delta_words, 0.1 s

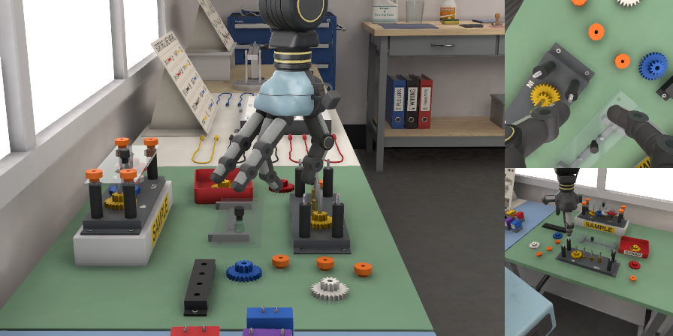R 62 330 1134, 0 100 -1, -82 -1 -57, 43, tips 0 -34 176, 30 125 156, 0 32 178, -30 125 157. Base. Camera 462, 0 27 96, 100 1 0

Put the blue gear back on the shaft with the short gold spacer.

R left 35 down 7 near 46 ccw 27 tipleft 1 open 1t500500500i500500500m500500500r500499500 B500500500
